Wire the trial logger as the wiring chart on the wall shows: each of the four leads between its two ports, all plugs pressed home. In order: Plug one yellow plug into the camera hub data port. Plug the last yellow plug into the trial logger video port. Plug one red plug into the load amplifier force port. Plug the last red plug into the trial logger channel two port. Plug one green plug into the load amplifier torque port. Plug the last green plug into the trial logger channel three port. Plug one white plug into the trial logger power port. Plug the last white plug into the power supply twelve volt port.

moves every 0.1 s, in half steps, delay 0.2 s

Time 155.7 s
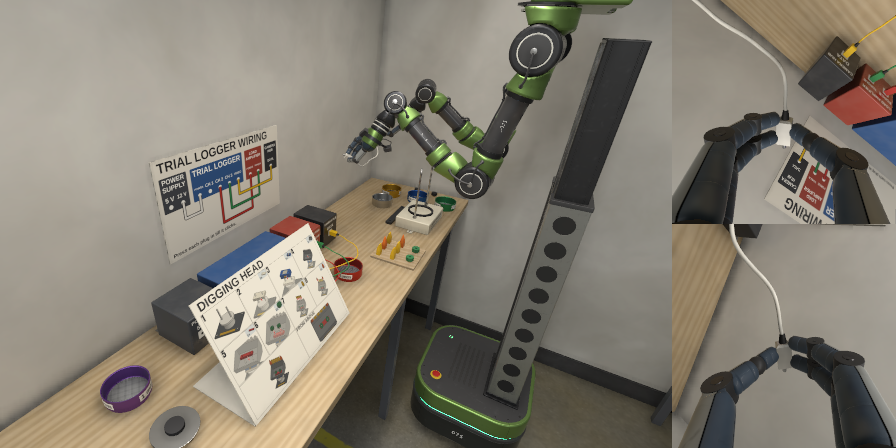C528 R548592629412545514452416474010t500486644i512513646m488513645e660600608 L519602566445570546485546412010t500514644i512487646m488487646e614601519

B490507503
B498506503
B502511507
B502522512
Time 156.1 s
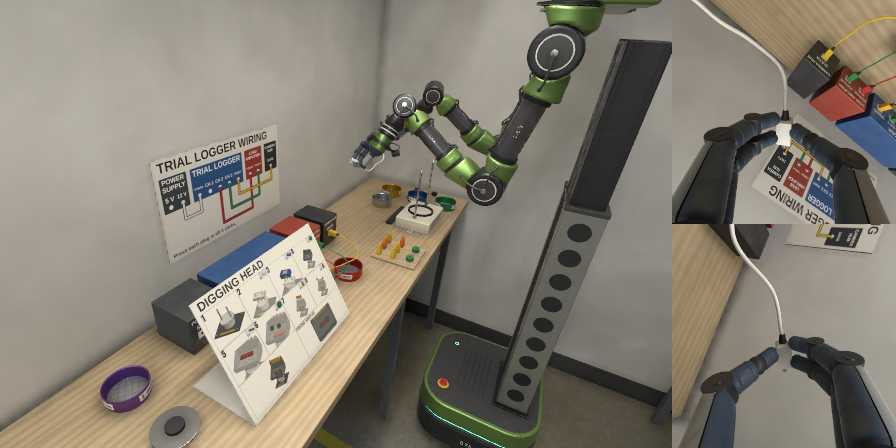C528 R550592621412545513453416473010t500486644i512513646m488513645e662600601 L522602558445570545486546412010t500514644i512487646m488487646e617601512

B501531518
B501540523
B501548528
B501554531
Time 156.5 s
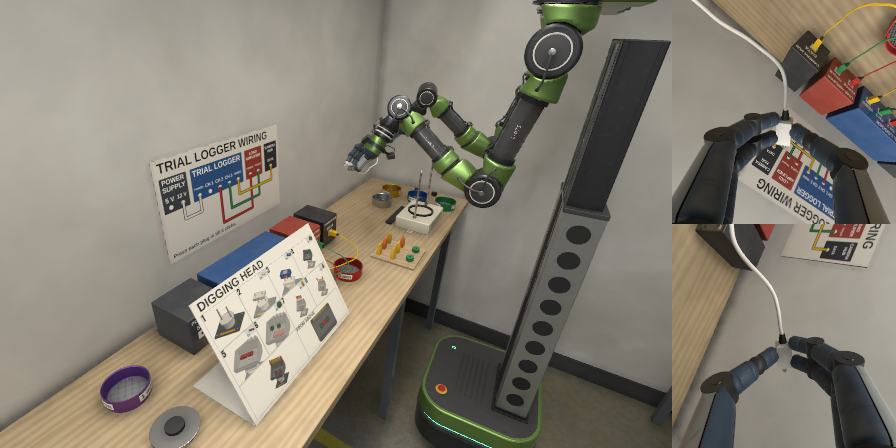C528 R540592607411546509454416472010t500486644i512513646m488513645e653600590 L515602543443571542491545411010t500514644i512487646m488487646e613601499

B501559534
B502562537
B502565538
B502567539
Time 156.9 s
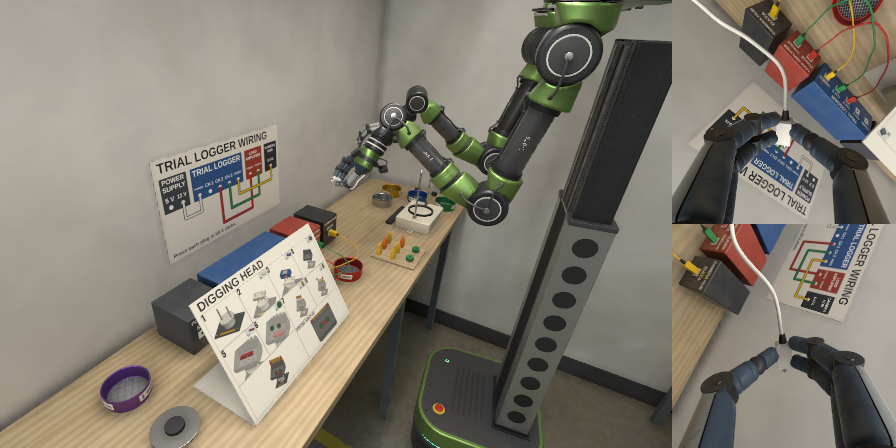C528 R523592571411546501457416467010t500486644i512513646m488513645e637600567 L504602505439570537499546411010t500514644i512487646m488487646e606601472

B501567539
B501566539
B501563537
B501559534
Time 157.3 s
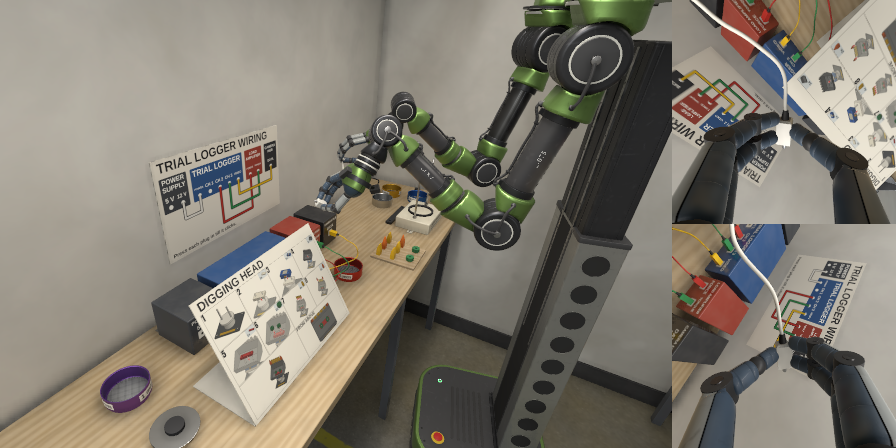C528 R507592530412546491461416462010t500486644i512513646m488513645e621600538 L496602462436570530509546412010t500514644i512487646m488487646e601601440

B501553531
B501546527
B502539523
B502530518
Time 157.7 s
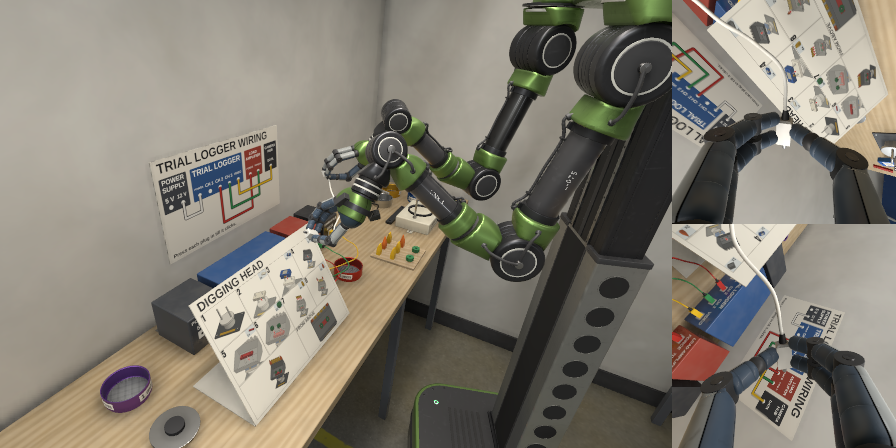C528 R498592494413546483464416459010t500486644i512513646m488513645e611600513 L493602425433570524517546413010t500514644i512487646m488487646e599601414

B501522513
B500512507
B502505502
B509501500
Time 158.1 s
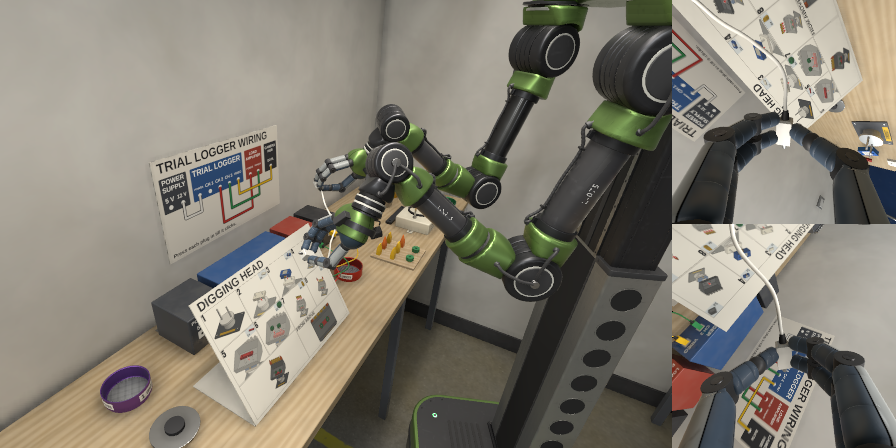C528 R495592478413546480466416457010t500486644i512513646m488513645e607600502 L493602409432570521520546414010t500514644i512487646m488487646e599601403

B518502499
B529503498
B538505498
B546506498
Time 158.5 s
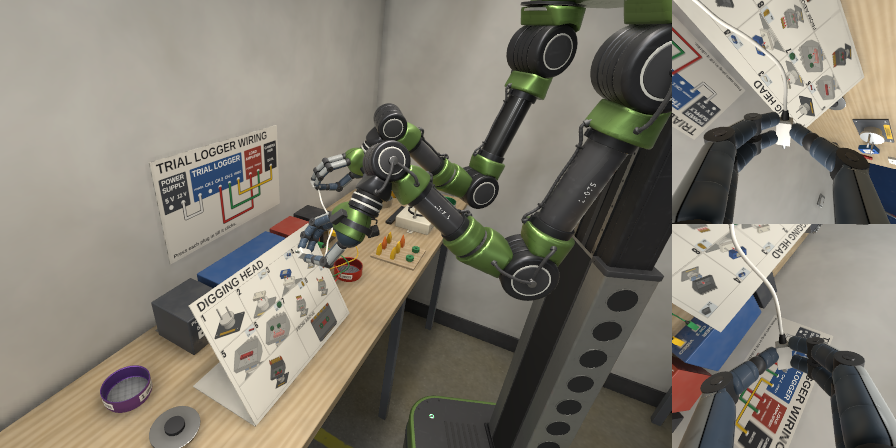C528 R490591480413545479466416458010t500486644i512513646m488513645e600600502 L488601411432570521520546413010t500514644i512487646m488487646e592601403

B551507498
B555508497
B556508497
B554507497
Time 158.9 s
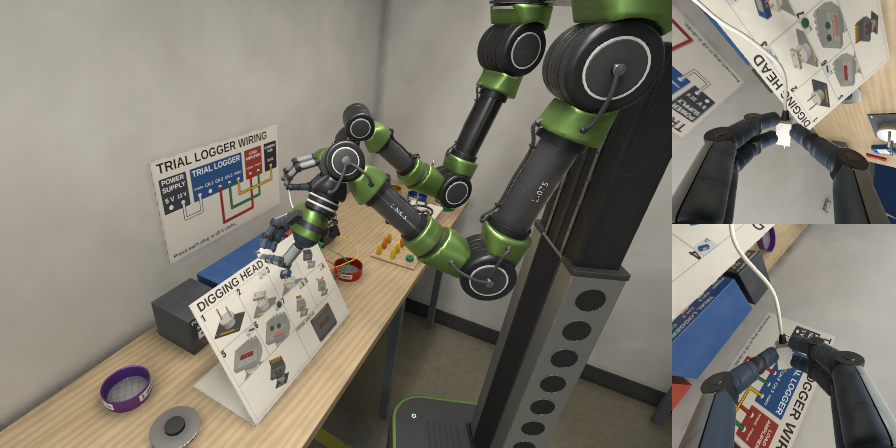C528 R468592480413546480465416458010t500486644i512513646m488513645e580600502 L465602411432570522520546413010t500514644i512487646m488487646e572601402

B550506498
B545506498
B539505498
B530504498
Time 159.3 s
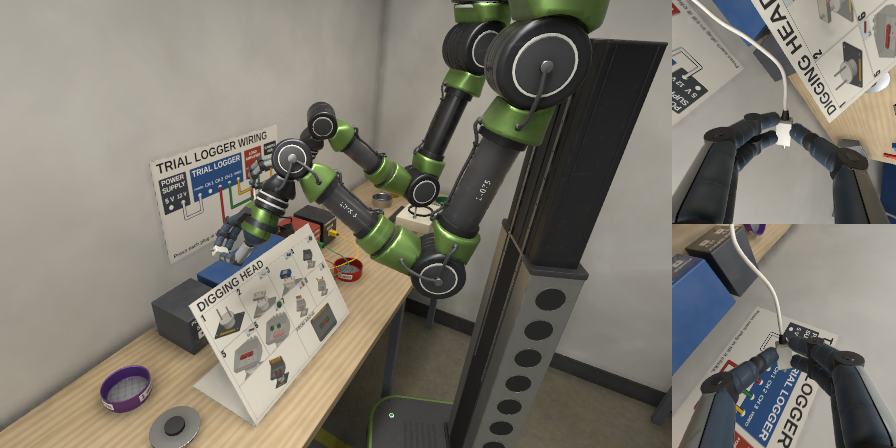C528 R447592481413546481465416458010t500486644i512513646m488513645e560600502 L444602412433570522519546413010t500514644i512487646m488487646e551601402

B519502499
B509501500
Lt500483493i500518492m500517493
hold
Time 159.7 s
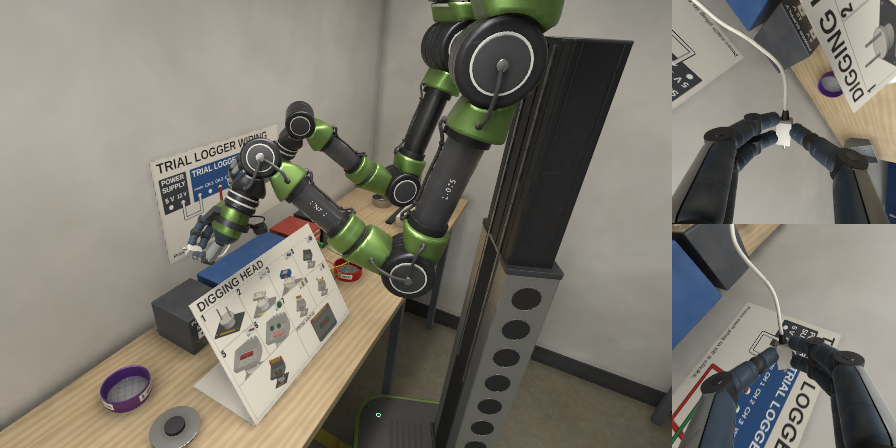C528 R438593481413546481465416458010t500486644i512513646m488513645e551600502 L434602412433571522519546413010t500514644i512487646m488487646e541601403

hold
hold
hold
hold
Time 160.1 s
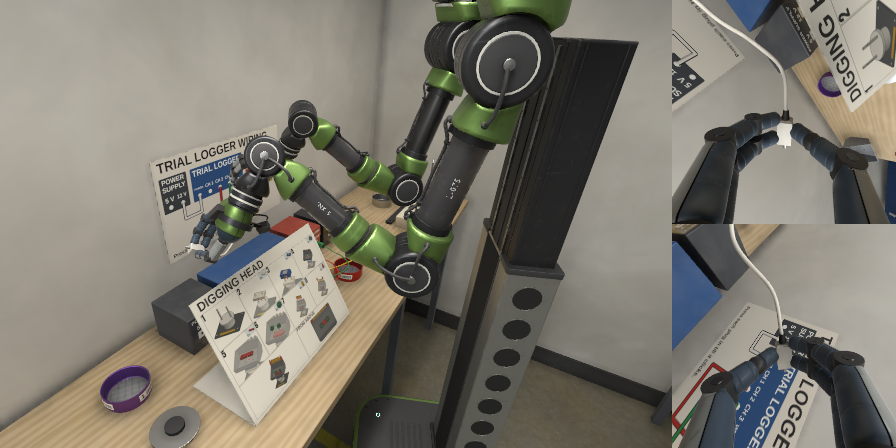C528 R439592481413545481465416458010t500486644i512513646m488513645e551600502 L436602412432570522519546413010t500515645i512488646m488488646e541601403

hold
hold
hold
R505504507504498499500 L494498501497504504500
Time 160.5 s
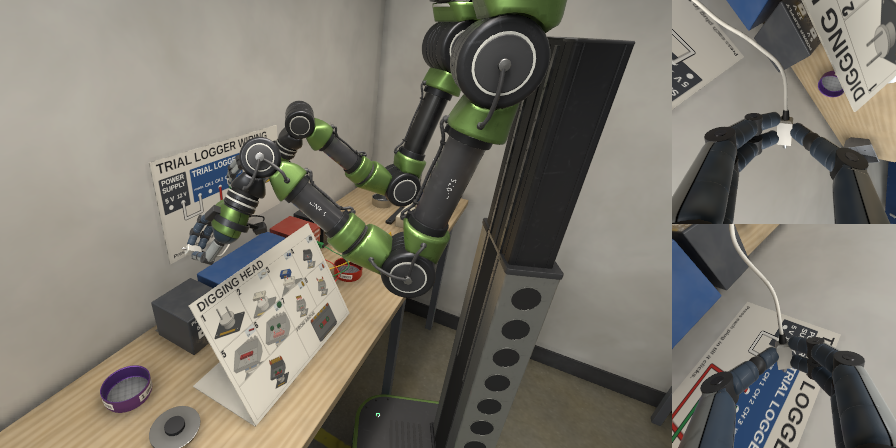C528 R438592481413546481465416458010t500486644i512513646m488513645e551600502 L434602412433570522519546413010t500515645i512488646m488488646e541601403

R502516514509494493500 L475504504493508507500
R501540522518486486500 L448514511484518510500
R500564526526478477500 L428526520478530511500
R503588521529468470500 L423542531469544504500
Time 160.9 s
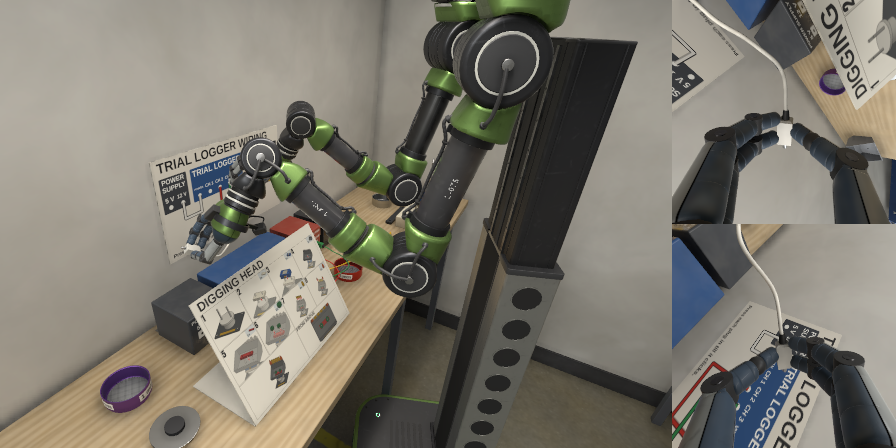C528 R439594483415548481464419454010t500486644i512513646m488513645e550600503 L432603413432569523515544411010t500515645i512488646m488488646e540601403

R508604511526460463500t500520490m500484493 L428556538464554497500t500478490i500519491m500517492
R512608498520456460500t500523488i500481492m500482492 L446566541460558484500t500475488i500521490m500519491
R516606486512456459500t500526486i500479490m500480490 L464572539459560474500t500473485i500523488m500522489
R517598478504456460500t500527485i500478490m500479490 L485572534461558464500
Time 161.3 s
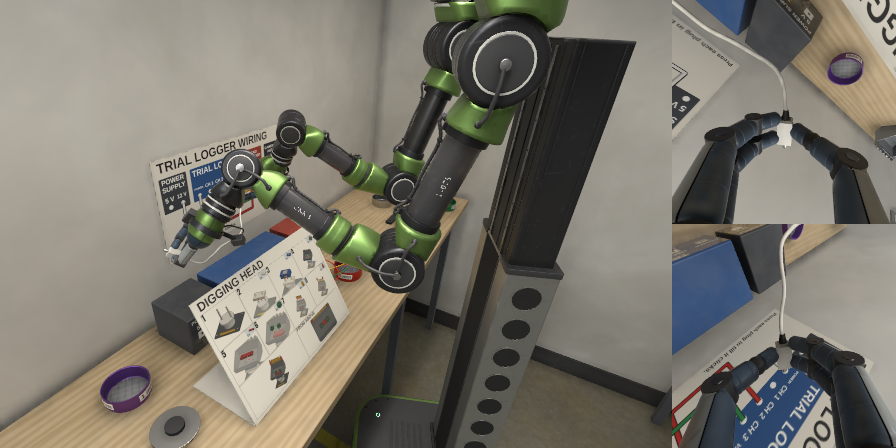C528 R439609485429565474462432437010t500486644i512513646m488513645e548599503 L420610418438574527492528404010t500515645i512488646m488488646e534599404

R518592472500458462500t500522489i500482492m500483492 L498572530464556458500
R519586466493460463500t500521490 L508570527466554453500t500474486
R522584463491462462500t500518492i500484494m500485494 L516570527467550449500t500479490i500519491m500518492
R522580461489464462500t500521489i500482492m500483492 L523570526470548445500t500481491i500518492m500516493
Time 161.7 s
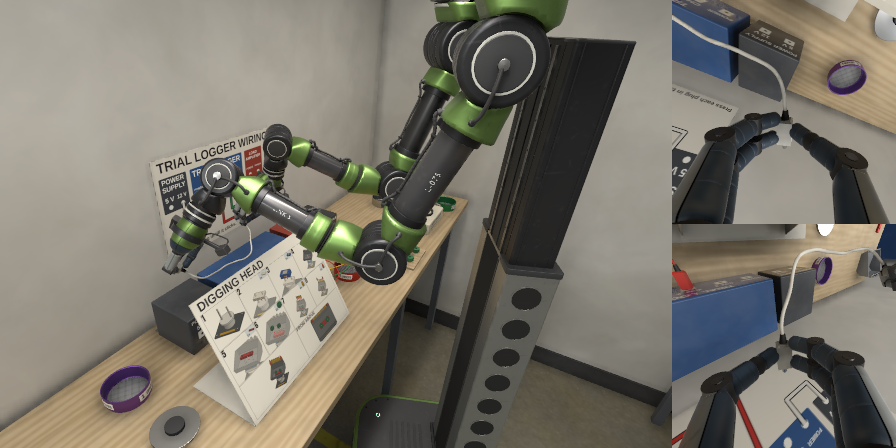C528 R442624481451578461464441428010t500487644i512513646m488513645e544598503 L419622423463589526467514406009t500514644i512488646m488488646e526596407

R524580459487464462500t500521490i500483493m500484493 L525570524472548443500
R524578457487466462500t500521489i500482492m500483492 L529572522474546440500t500482492i500517492m500515493
R527580455485468461500t500524487i500480491m500481491 L533576523477544438500
R527586451486472460500t500527485i500477489m500479490 L537584524479542434500t500479490i500519491m500517492
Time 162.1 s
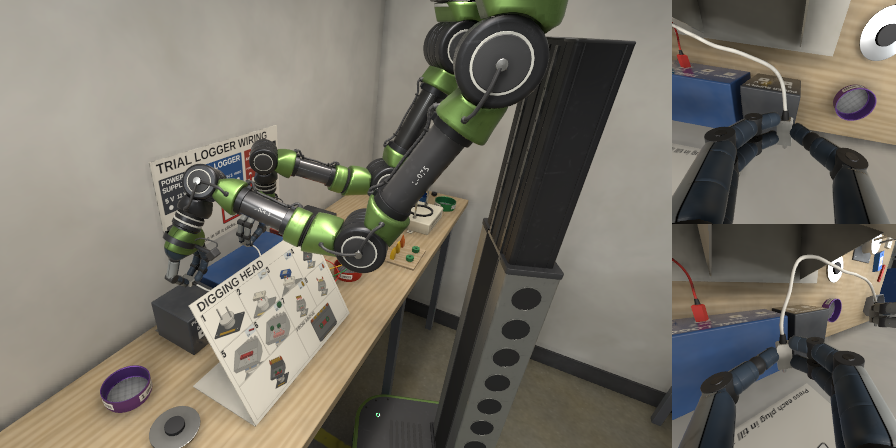C528 R446637474476583449467444424010t500486644i512513646m488513645e538595503 L423634426497599516448513415010t500515644i512488646m488488646e516591411

R530592448488478460500 L545594525485536433500t500476488i500521490m500520491
R531602442495488465500 L553606524495524441500t500473485i500523488m500522489
R529606440504500472500 L561618525503508454500
R520606444516514488500 L561624523513488478500
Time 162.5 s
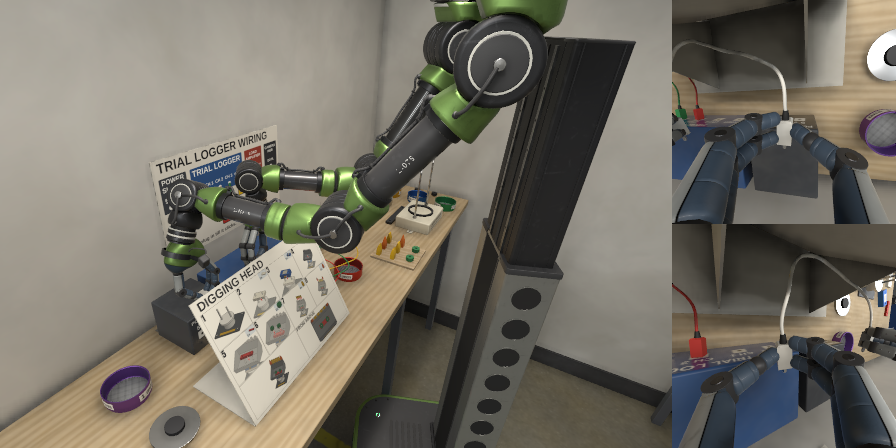C528 R450651466500582442465446423009t500487644i512513646m488513645e529591500 L429648430533594505439526425009t500514644i512488646m488488646e505583416

R509600453526524502500 L557620523523470497500t500474486
R499586465530526515500 L541604522525464512500
R491570478528524518500 L527582520524466518500
R489550490522518517500 L511558520519474519500
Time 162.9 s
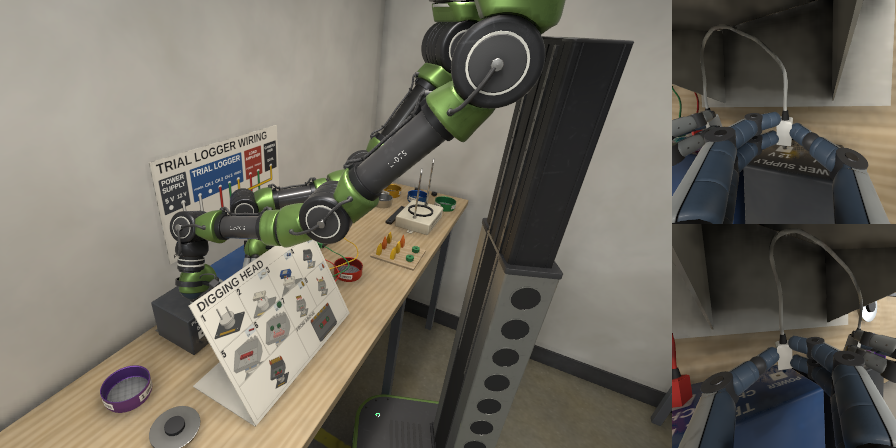C528 R452667459499587451456455422009t500487644i512513646m488513645e526588495 L437666434540590516448537423009t500514644i512488645m488488646e504582415

R488534496514512512500 L504538515514482514500
L500522512509490509500t500479490i500519491m500518492
R496508501503504505500t500521489i500481492m500483492 Lt500482492i500516493m500515493
Rt500518492i500484494m500485494
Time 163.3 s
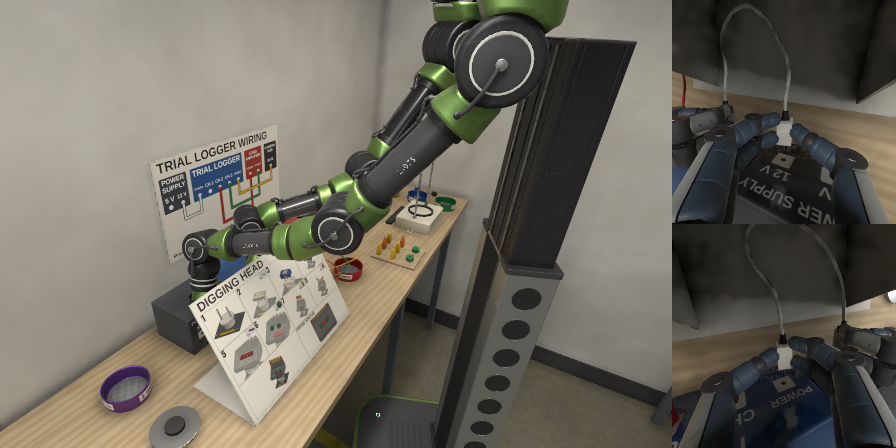C528 R450674457488591460453460421009t500487644i512513646m488513645e526587492 L438674437530591528454540420009t500514644i512488645m488488646e508586414

L502498500
hold
hold
hold
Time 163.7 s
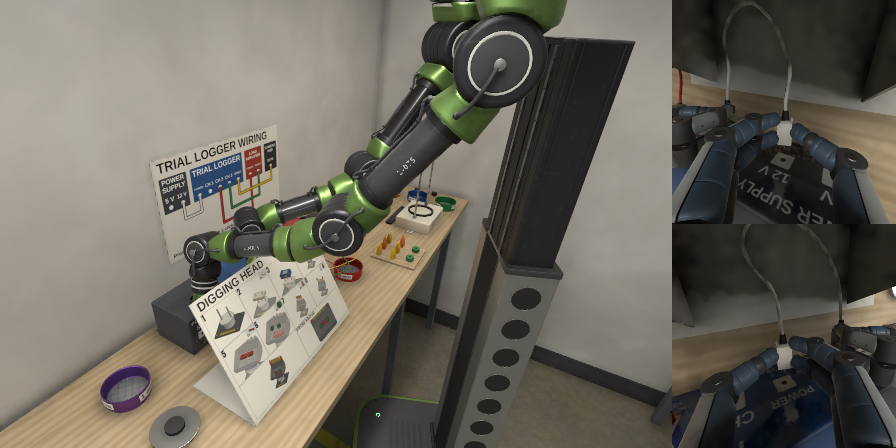C528 R449675458487591461453459422010t500486644i512513646m488513645e526588492 L438674437529591529454540420010t500515644i512488646m488488646e508586413

R502498502501500504500 L500498502502500502500
R499500504503498507500 L499500504503502505500
R499500506506498511500 L495500505505504509500
R499502508508498515500 L493500505506504511500
R499502508510498516500 L491500507506504513500
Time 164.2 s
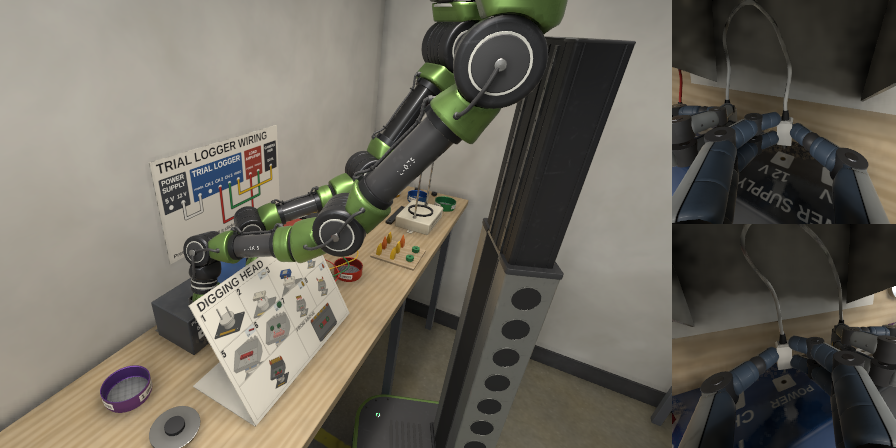C528 R449675458486591461454459421010t500486644i512513646m488513645e527588492 L437675437528591530454540421010t500515644i512488646m488488646e509586413

R497500508508498515500 L491500507506504513500
R491498509 L489500508
R490500511503500507500 L486500510
R486500512 L486500510
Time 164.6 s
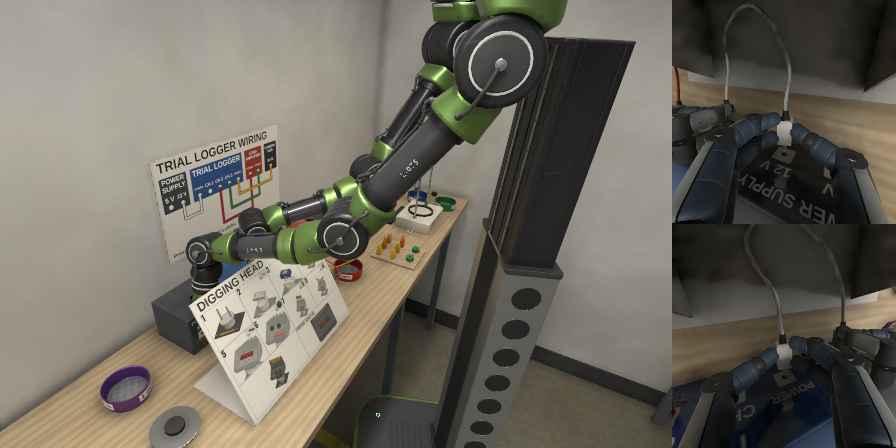C528 R448675459479591465458459419010t500486644i512513646m488513645e530590492 L436675438523592532449540423010t500515644i512488646m488488646e511588413

R486500510 L486498510
R486498510 L486498510
R486496510t500520490i500483492m500484493 L486496510t500478489i500519491m500517492
Rt500523489i500480491m500482492 L486496510t500476487i500521490m500519491
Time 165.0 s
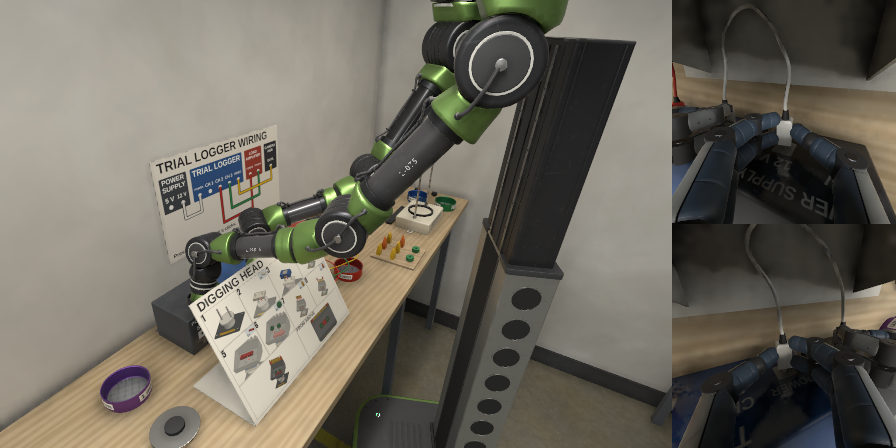C528 R446675460477591466459459418010t500486644i512513646m488513646e529589492 L434675439522592533449539424010t500515644i512488646m488488646e509586413

R489498508t500525486i500478489m500480490 Lt500473485i500523488m500522489
Rt500527485i500477489m500479490
Lt500474486
hold
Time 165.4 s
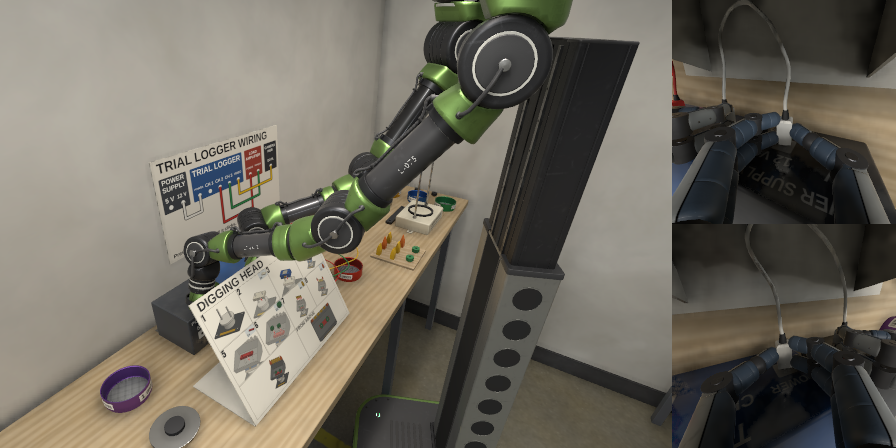C528 R446675461478591466459459418010t500487644i512513646m488513645e527589492 L433675439522592533449540424009t500514644i512488646m488488646e507584414

hold
R489498508501502504500 L488498510503500507500
R484498510503502507500 L484498512504500511500
R480498513503502508500 L480498513508500513500
R478498515505500509500 L480498515508500515500
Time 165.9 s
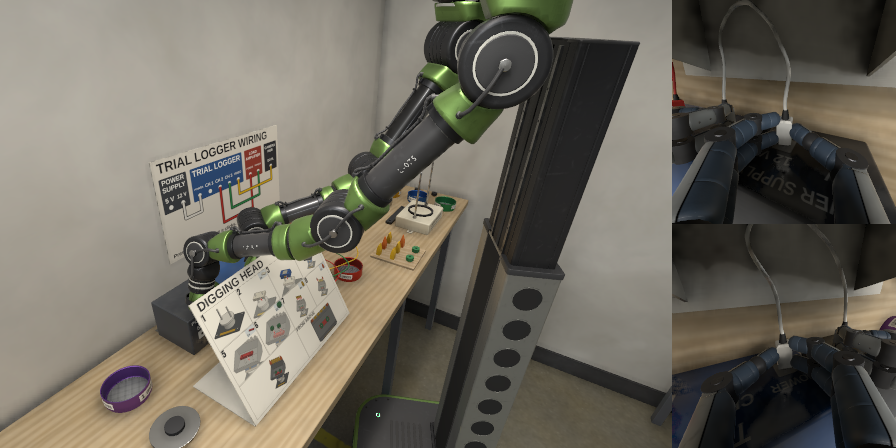C528 R445675461477591466459460418009t500487644i512513646m488513645e527589492 L433675440521592533448539424009t500514644i512488646m488488645e507585414

R480498513 L482498514
R484498510 L484498512t500473485i500522490m500522490
R491498507501502504500 L489498508
R498498502 L497498504
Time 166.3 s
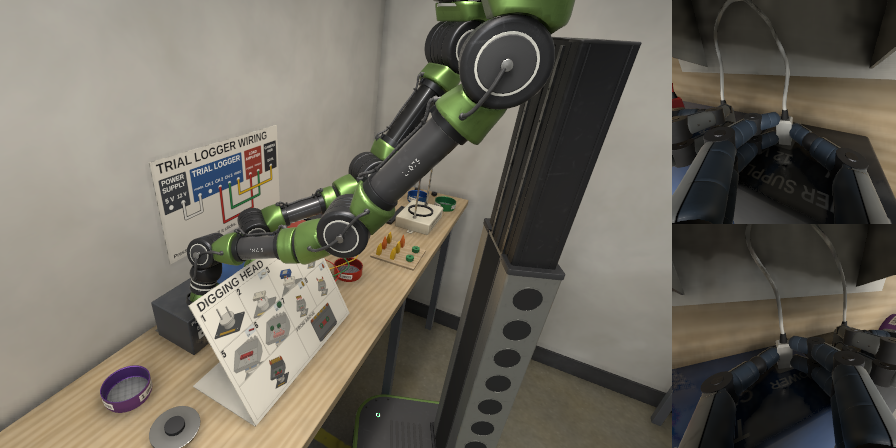C528 R444675461475591468460460417009t500487644i512514646m488513645e527588492 L432675440517592536446539425009t500514644i512487645m488488646e509587413

R504498499 L502498500
R508498497 L506498499
R508498497 L508498499
L506498501502500502500
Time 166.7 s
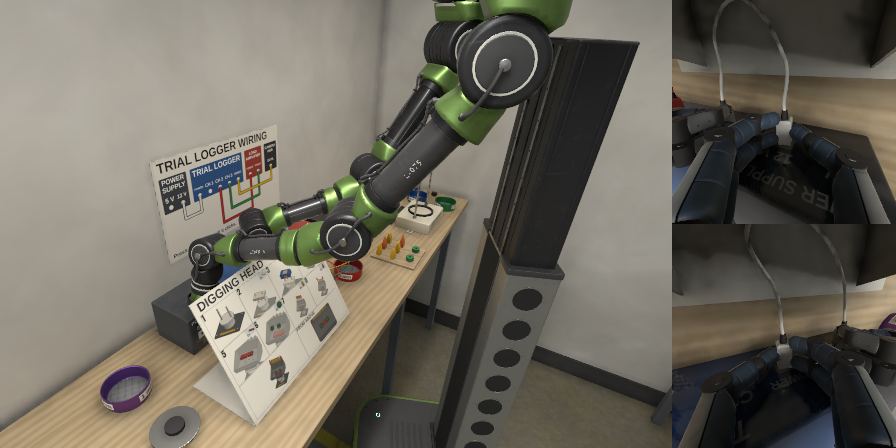C528 R445675461474591468460460418009t500487644i512513646m488513646e529590492 L432675440516592536445538426009t500514644i512487646m488488646e512588412

L506498501
Rt500522488i500482492m500483492
Rt500520490i500483493m500485493
Rt500523488i500481492m500482492
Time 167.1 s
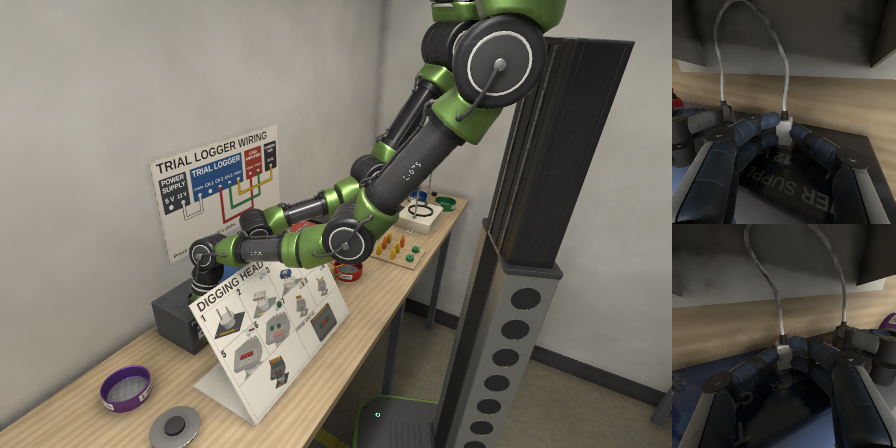C528 R445676461473591468460460418009t500487644i512513646m488513646e530590492 L432675440515592536445538426009t500514644i512487646m488488646e513590412

Rt500526486i500479490m500480491
Rt500527484i500478489m500479490
Rt500514494i500488496m500489496 L504496501t500486494i500512496m500511496
R504496501t500499500i500500501m500499500 Lt500499500i500501500m500501500
R502496500t500498500i500502500m500502500 L502496500t500501500i500499500m500499500
Rt500497500i500503500m500503500 Lt500502500i500497500m500497500
Rt500497499i500504499m500504499 Lt500503499i500496499m500496499
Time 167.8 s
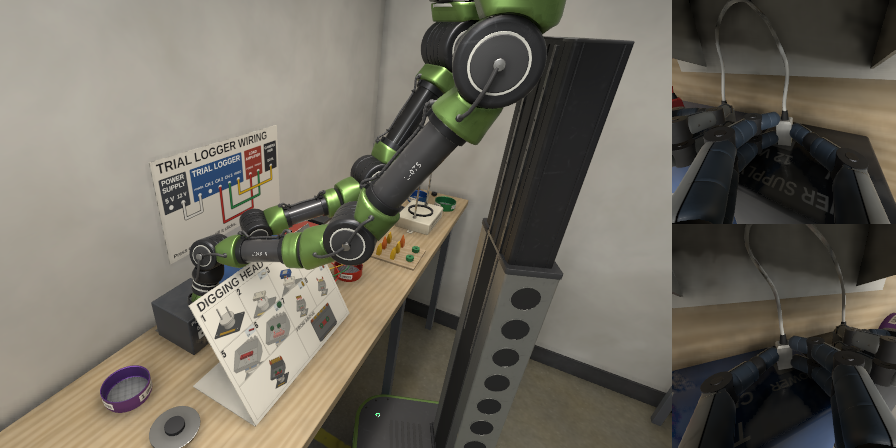C528 R445675461473591468460459418012t500485644i512514647m488514646e531590492 L432675440515592537445539426012t500515645i512487646m488487646e514590412

Rt500494500i500507500m500506500 Lt500506500i500492500m500491500
Rt500494501 Lt500508500
Rm500505501 Lt500505501
Rt500497501
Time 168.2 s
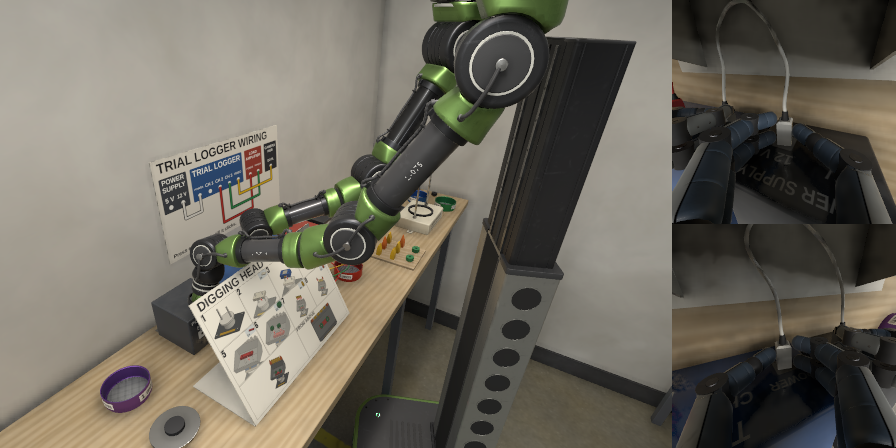C528 R445675461473591468460459418022t500480644i512519646m488519646e530590492 L433675440515592537445539426022t500520644i512481646m488481646e513589412

Ri500501500
hold
L504498503
hold
Rt500499500
hold
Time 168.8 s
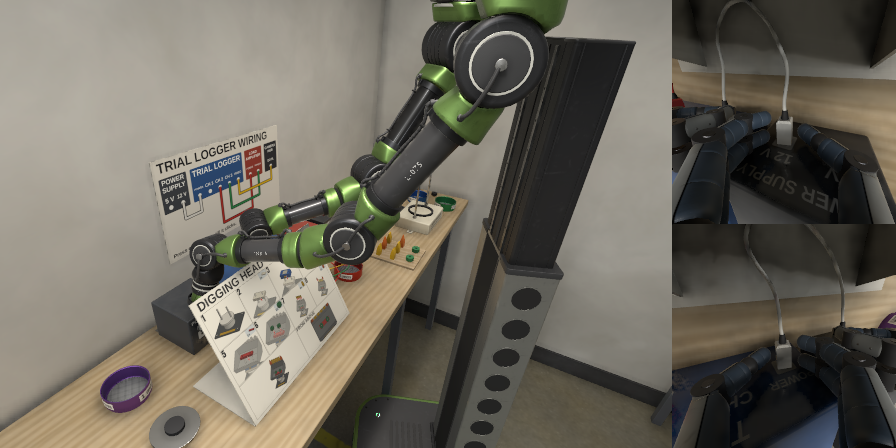C528 R445675461473591468460459418029t500477645i512523646m488523646e530590492 L432675440515592537445539426029t500524645i512478646m488477646e513589412

hold
R506490501 L505488497
R510480501 L507478493
R516468502498500500500 L508466489
R518458503496500497500 L510456487498502498500
R522450501493498495500 L510448485495504493500
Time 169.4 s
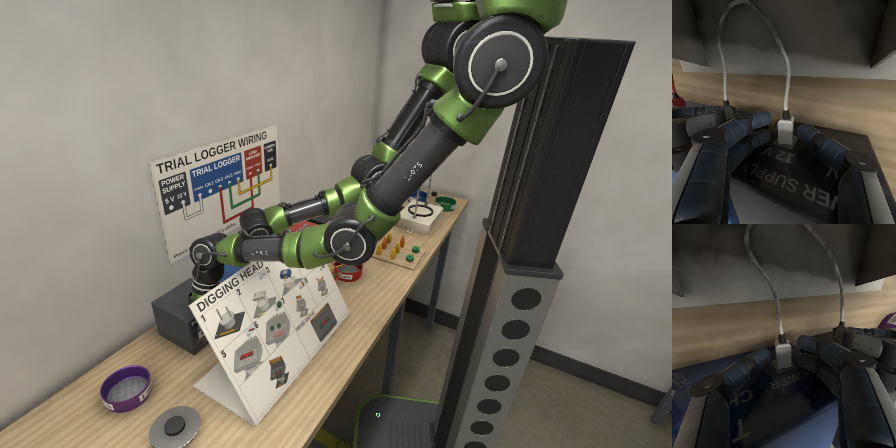C528 R445674461473591468460460418030t500476645i512523646m488523646e532591493 L433674440515592537445538426029t500524645i512478646m488477646e515591411

R522446501485498490500 L512444484490510488500
R520448501474496484500 L512442486481516481500
R516450500462494480500 L510440487473524474500
R508446503453494479500 L507434491468532473500
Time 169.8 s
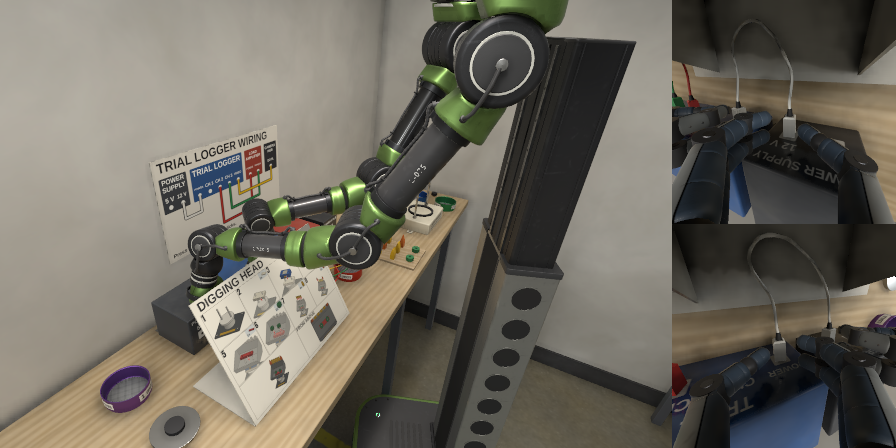C528 R448667461476590464459457419030t500476645i512523646m488523646e535593495 L434666437519592533444538426029t500524645i512478646m488477646e516591411

R503438507446494480500 L505426493463534476500
R494426515447498488500 L503414494463530489500
R491416521454504499500t500496500i500505500m500505500 L503404492465524505500t500505500i500495500m500495500
R488410527468512512500t500487500i500513500m500513500 L503398490472510526500t500513500i500486500m500487500
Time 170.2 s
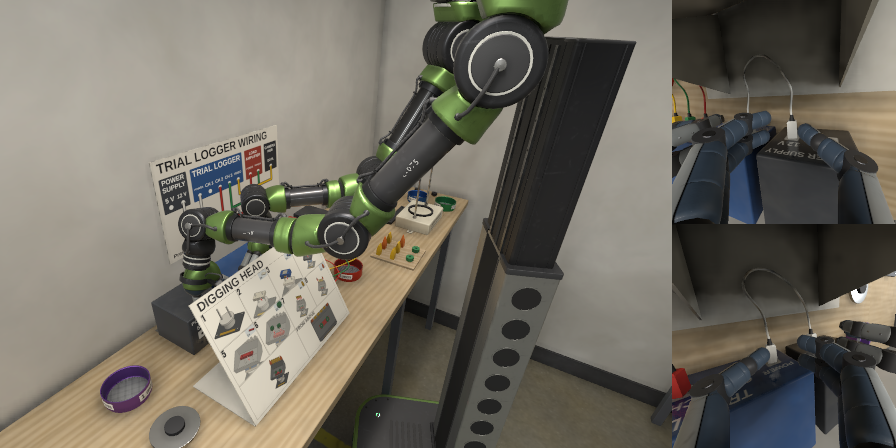C528 R449659461487581443456444430030t500476645i512523646m488523646e533593500 L435657435535593514438534429029t500524645i512478646m488477646e509586415

R488408529485518520500t500481500i500520500m500520500 L506396489481498544500t500520500i500480500m500480500
R488412529502522527500m500516500 L506402487494486556500t500516500m500484500
R492418527514524530500 L506408485503478563500i500490500
R496422526524524532500 L502416484510474568500
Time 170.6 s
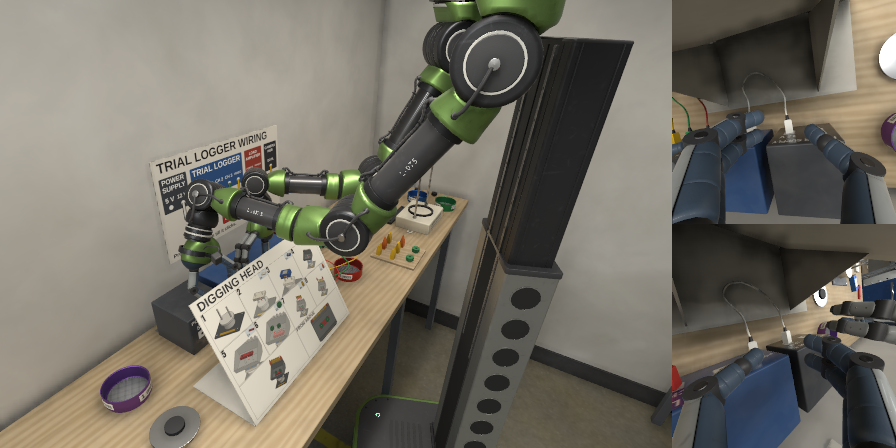C528 R447645464480570432456431443057t500462645i512536647m488536647e538595504 L435642434523597499431515429058t500538645i512464646m488464647e517591416

R502426525532524533500 L500420486514472571500
R507428523538524534500 L498424488518472569500
R513428522539522534500 L496426487522472570500
R515428522541520534500 L496426487524476568500
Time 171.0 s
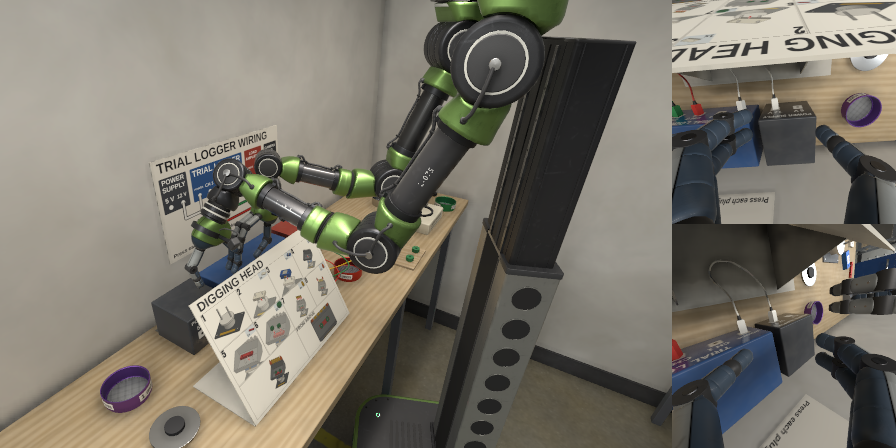C528 R446634469460573444460431439069t500456645i512543646m488542647e546598503 L434629431488599503439495421070t500544645i512457646m488458647e531598411

R517430521542518532500 L496430489525478566500
R517436519540514530500 L496434489523482562500
R516442516537512526500 L495442491522486554500
R514452514529510520500 L495452493518490545500
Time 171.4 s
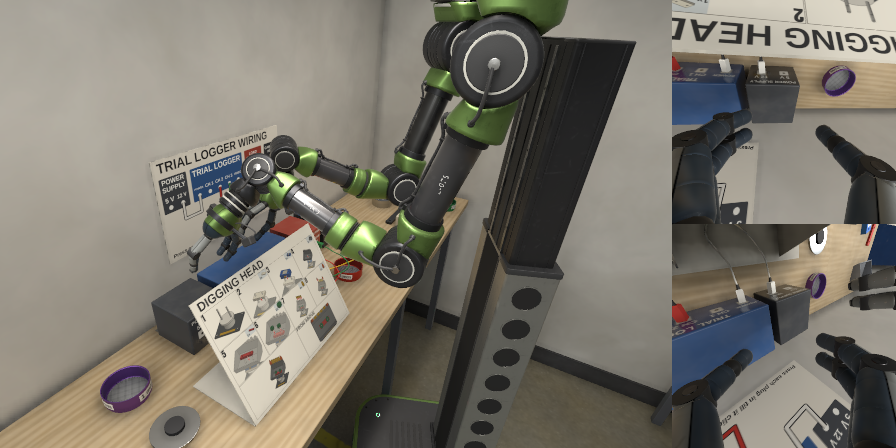C528 R447623473442574465464439429069t500456645i512543646m488542647e552600502 L432618430454588511453486413070t500544645i512457646m488457647e543601407

R512462512524508516500 L497464495515492535500
R509474507515506510500 L498476498509496524500
R505486505
hold
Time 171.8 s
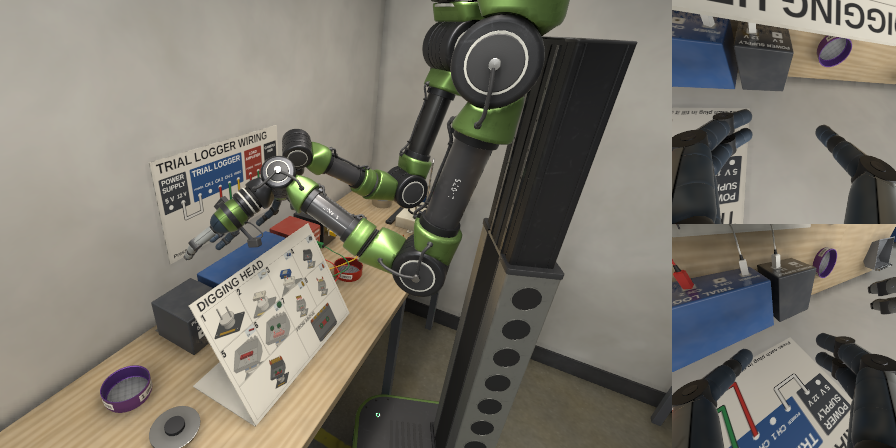C528 R449616475433571480467447422069t500456645i512543646m488543647e555601501 L431611429434574515462485409070t500544645i512457646m488457647e549602404

hold
hold
hold
hold
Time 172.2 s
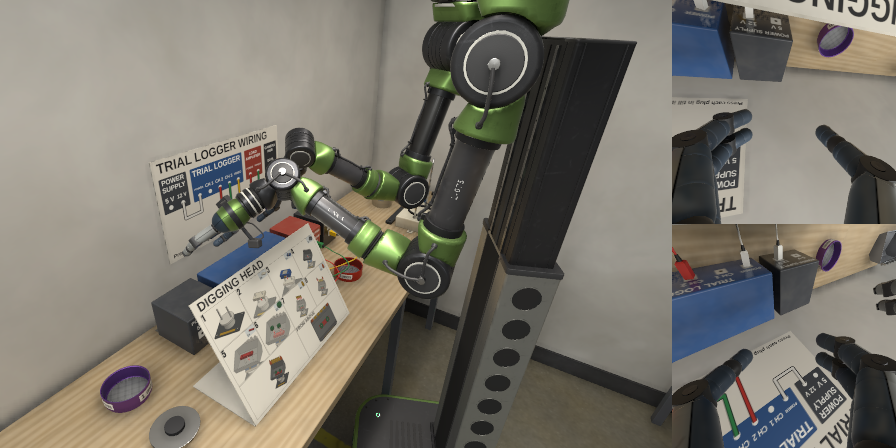C528 R449615476431571482467448421069t500456645i512543646m488543647e555601501 L431610429431571516463484408070t500544645i512457646m488457647e550603404

hold
hold
hold
hold
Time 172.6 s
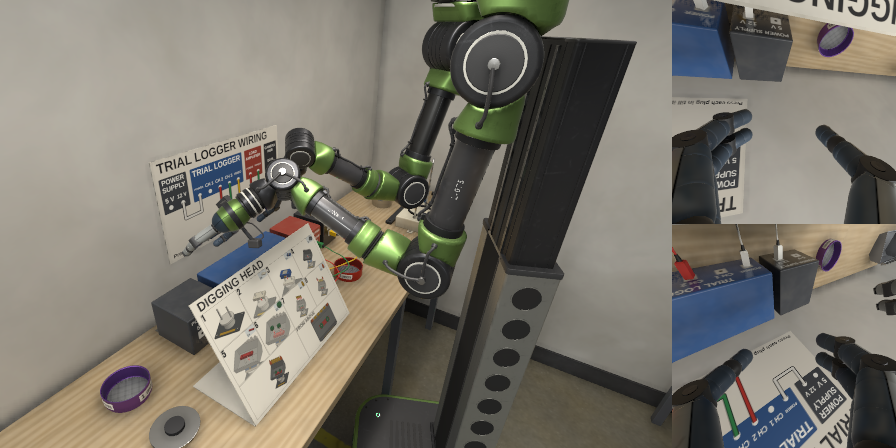C528 R449615476431571482467448421069t500456645i512543646m488543647e555601501 L431610429431571516463484408070t500544645i512457646m488457647e550603404

hold
hold
hold
hold
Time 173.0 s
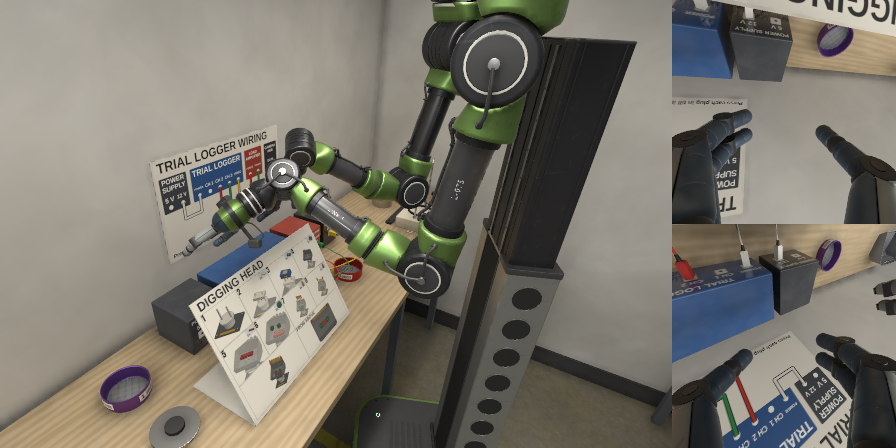C528 R449615476431571482467448421069t500456645i512543646m488543647e555601501 L431610429431571516463484408070t500544645i512457646m488457647e550603404

done
